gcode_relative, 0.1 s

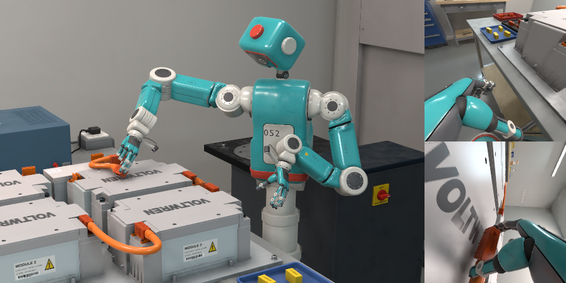R 351 -383 1007, 39 -45 -80, 87 46 17, 61, tips 10 -4 82, 16 66 83, 4 67 83, -6 26 44, -14 26 39. L 243 -8 925, 34 -66 -67, -70 -66 29, 63, tips 10 8 81, 14 -69 82, 3 -70 83, -8 -70 80, -19 -69 68. Camera 2035 299 1588, -93 -24 -27, -25 97 0

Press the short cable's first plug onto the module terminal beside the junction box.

T1 G91 G1 X1.1 Y-4.2 Z0.4 A-0.2 B1.1 C0.0 S60.5
